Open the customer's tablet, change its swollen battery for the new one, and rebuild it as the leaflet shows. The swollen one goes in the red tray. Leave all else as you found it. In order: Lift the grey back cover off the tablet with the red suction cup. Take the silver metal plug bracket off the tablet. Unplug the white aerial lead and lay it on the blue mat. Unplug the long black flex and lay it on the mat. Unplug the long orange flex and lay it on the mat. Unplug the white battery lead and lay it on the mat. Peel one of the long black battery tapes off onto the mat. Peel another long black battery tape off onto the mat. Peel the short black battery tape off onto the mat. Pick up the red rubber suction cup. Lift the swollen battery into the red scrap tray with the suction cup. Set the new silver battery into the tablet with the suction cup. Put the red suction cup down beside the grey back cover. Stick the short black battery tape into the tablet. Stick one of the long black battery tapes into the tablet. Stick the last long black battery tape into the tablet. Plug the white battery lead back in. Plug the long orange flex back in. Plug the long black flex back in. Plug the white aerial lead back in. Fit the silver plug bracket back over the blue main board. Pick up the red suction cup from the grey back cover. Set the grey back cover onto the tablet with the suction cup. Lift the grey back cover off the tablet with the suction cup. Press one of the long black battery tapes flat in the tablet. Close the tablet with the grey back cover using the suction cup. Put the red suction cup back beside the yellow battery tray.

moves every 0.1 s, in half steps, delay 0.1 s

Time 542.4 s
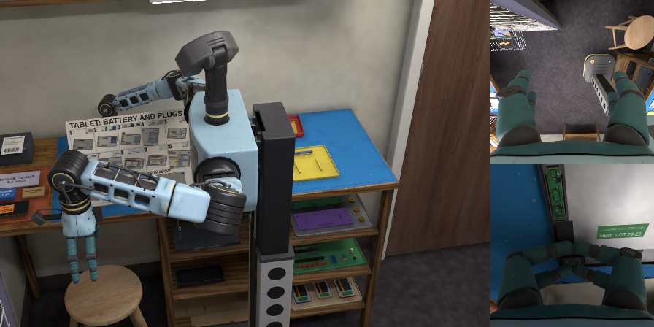C536 R377839731499600492599502513003t519490609i519510609m481510608r481490609e451753725 L421733488500600502484498599112t519566631i519434631m481434631r481566631e492700487

R564484522500540500500
R567488521498542499500
R569490522500542497500
R570490524500542497500
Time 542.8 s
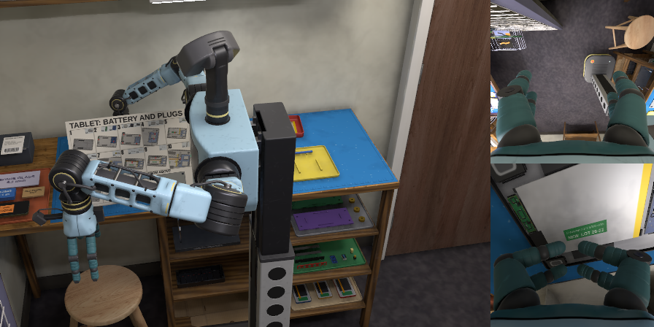C536 R388837736497600493600503491014t519484609i519515609m481515609r481485609e454736728 L421733488499600502484498599112t519566631i519434631m481434631r481566631e492699487

R572490525501544498500
R573490526500544500500
R573490526500542500500
R573492526500542500500
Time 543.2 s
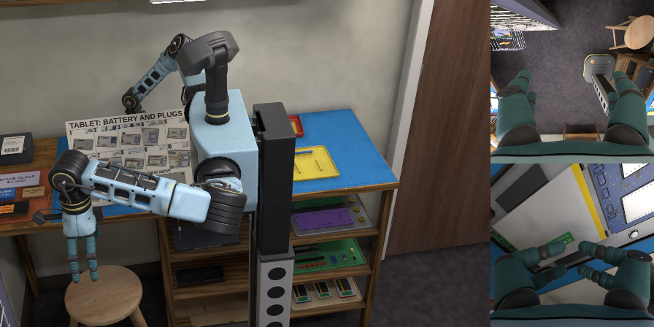C536 R399835740496600494594502467014t519484609i519515609m481515609r481485609e453723726 L421733488500600502484498599112t519566631i519434631m481434631r481566631e492700487

R572492525501542498500
R572496525501542498500
R570498524501542498500
R573502520500542500500
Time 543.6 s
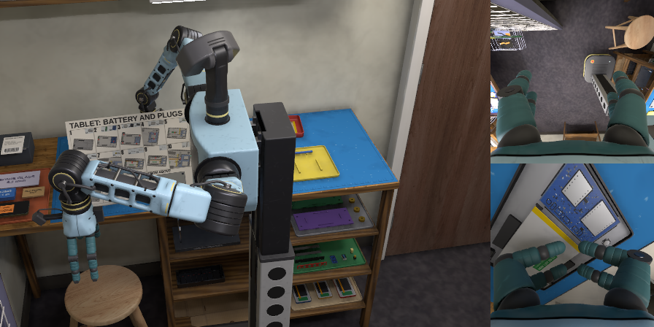C536 R413834746494600496582502443014t519484609i519515609m481515609r481485609e455717725 L421733488500600502484498599112t519566631i519434631m481434631r481566631e492699487

R574504519498542499500
R574504519498542499500
R573506516498542499500
R573506516501542498500
